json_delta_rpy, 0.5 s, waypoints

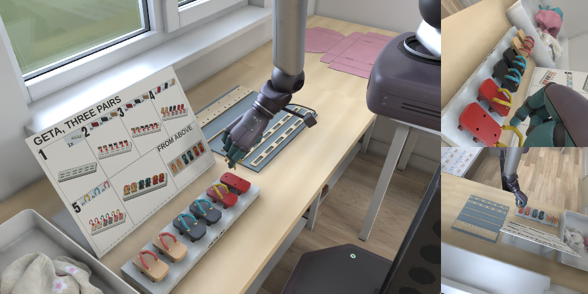R 398 207 106, 34 -2 -94, 9 100 2, 18, tips 15 23 124, 15 68 126, 7 44 68, -10 41 61, -21 40 55. Base. Camera 58 839 703, 41 -67 -61, -85 -52 0

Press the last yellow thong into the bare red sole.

{"arm": {"position": {"x": -11.5, "y": 17.6, "z": -26.0}, "rotation": {"roll": 0.1, "pitch": 0.0, "yaw": 0.0}, "grip": 0.03, "thumb": {"thumb_x": 0.2, "thumb_y": 5.4, "thumb_z": -0.8}, "index": {"index_x": 0.0, "index_y": -5.3, "index_z": -0.9}, "middle": {"middle_x": -0.1, "middle_y": 0.0, "middle_z": -0.1}, "ring": {"ring_x": -0.1, "ring_y": 0.1, "ring_z": -0.3}, "little": {"little_x": 0.3, "little_y": 0.0, "little_z": 0.1}}}
